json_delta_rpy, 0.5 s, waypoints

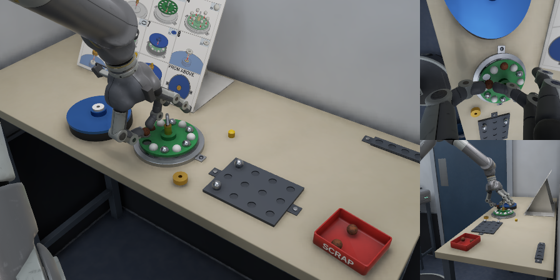R 583 311 57, 22 -2 -97, 97 -8 22, 12, tips 0 -21 158, 30 96 176, 0 15 160, -30 102 173. Camera -36 -309 701, 64 46 -61, 58 -81 0

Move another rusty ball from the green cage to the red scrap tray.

{"arm": {"position": {"x": -0.3, "y": -28.3, "z": 32.3}, "rotation": {"roll": 0.0, "pitch": 0.0, "yaw": -6.1}, "grip": 0.00, "thumb": {"thumb_x": 0.0, "thumb_y": 5.5, "thumb_z": -3.0}, "index": {"index_x": 0.0, "index_y": -1.0, "index_z": 0.3}, "middle": {"middle_x": 0.0, "middle_y": -8.3, "middle_z": -4.3}, "ring": {"ring_x": 0.0, "ring_y": -2.8, "ring_z": 1.6}}}
